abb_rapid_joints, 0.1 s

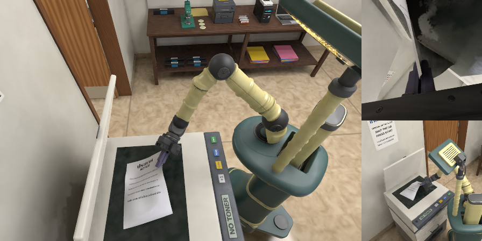R joints -31 42 14 116 -74 -49 -37, 344 493 1041, -20 89 -40, -44 -45 -78, 2. Torso joints 723. Camera -5 738 1867, 42 -47 -78, -75 -66 -1
MoveAbsJ [-31.1,41.8,14.2,115.9,-74.3,-48.8,-36.9], vmax, fine, tool0;
g_MoveTo 1.7;
Set_torso [723.0];

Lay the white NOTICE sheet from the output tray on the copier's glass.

MoveAbsJ [-30.8,45.2,13.7,119.0,-68.5,-52.5,-48.8], vmax, fine, tool0;
g_MoveTo 0.2;
